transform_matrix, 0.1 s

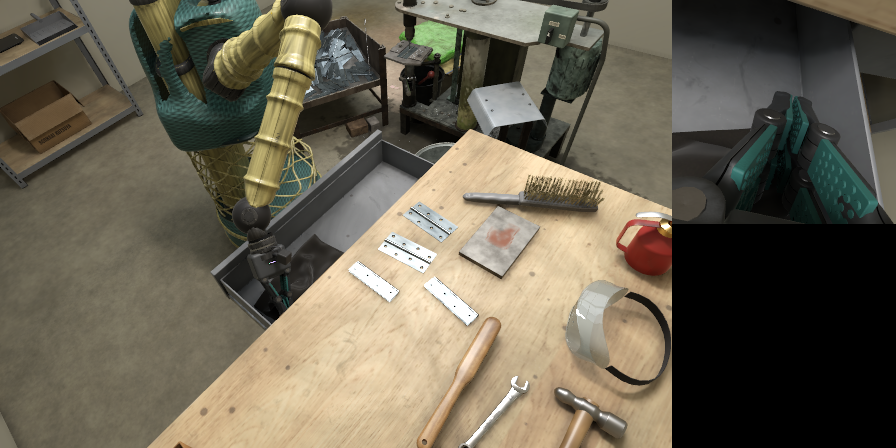R 261 -1007 807, 20 -67 -72, -86 -47 20, 2. Camera 469 -1481 1673, -7 63 -77, 99 -4 -13
matrix: 0.471 -0.858 0.204 0.261 -0.574 -0.474 -0.668 -1.007 0.670 0.197 -0.715 0.807; gripper: 0.002

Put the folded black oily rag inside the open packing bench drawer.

matrix: 0.448 -0.883 0.137 0.255 -0.606 -0.413 -0.680 -1.010 0.657 0.221 -0.720 0.802; gripper: 0.001
